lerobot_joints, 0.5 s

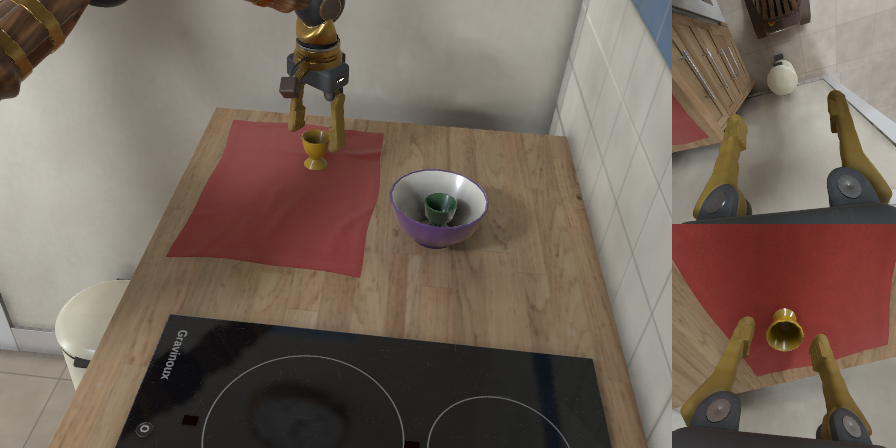R joints 116 19 -46 58 38 -67 -20, 499 -581 62, 0 0 -100, 57 82 1, 70. L joints 150 -10 42 78 -14 -73 46, 429 -42 249, 0 1 -100, 0 100 1, 100. Torso joints 399. Camera -428 -702 640, 77 7 -63, 11 -99 3
{"right_j1.pos": 116.4, "right_j2.pos": 18.5, "right_j3.pos": -46.3, "right_j4.pos": 57.6, "right_j5.pos": 37.8, "right_j6.pos": -67.0, "right_j7.pos": -19.7, "right_grip.pos": 70, "left_j1.pos": 150.4, "left_j2.pos": -10.2, "left_j3.pos": 42.3, "left_j4.pos": 77.8, "left_j5.pos": -14.1, "left_j6.pos": -73.5, "left_j7.pos": 45.7, "left_grip.pos": 100, "t1.pos": 399.3}

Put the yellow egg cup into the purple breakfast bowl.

{"right_j1.pos": 115.1, "right_j2.pos": 18.9, "right_j3.pos": -45.4, "right_j4.pos": 57.5, "right_j5.pos": 38.1, "right_j6.pos": -65.8, "right_j7.pos": -19.8, "right_grip.pos": 30, "left_j1.pos": 150.4, "left_j2.pos": -10.2, "left_j3.pos": 42.3, "left_j4.pos": 77.7, "left_j5.pos": -14.1, "left_j6.pos": -73.5, "left_j7.pos": 45.7, "left_grip.pos": 100, "t1.pos": 399.3}
